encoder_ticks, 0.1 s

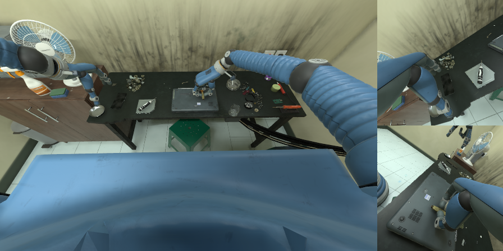R joints 74 21 84 48 -55 -58 -79, 772 -120 787, 0 0 -100, -1 100 0, 1, tips 29 55 176, 33 92 178, 11 71 102, -19 69 91. L joints 141 47 1 111 44 16 -89, 652 500 956, 0 0 -100, -100 0 0, 146, tips 26 11 198, 42 -161 200, 11 -161 200, -18 -64 106. Torso joints 338. Camera 90 2 1486, 51 -1 -86, -2 -100 0
2888,2290,3002,2597,1422,1391,1145,1,29,55,176,33,92,178,11,71,102,-19,69,91,3653,2586,2060,3314,2547,2230,1034,146,26,11,198,42,-161,200,11,-161,200,-18,-64,106,338

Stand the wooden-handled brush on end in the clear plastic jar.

2893,2291,3000,2601,1424,1389,1149,0,30,59,175,34,89,177,11,72,103,-19,68,91,3653,2587,2060,3314,2547,2230,1034,146,26,10,198,42,-161,200,11,-161,200,-18,-64,106,338
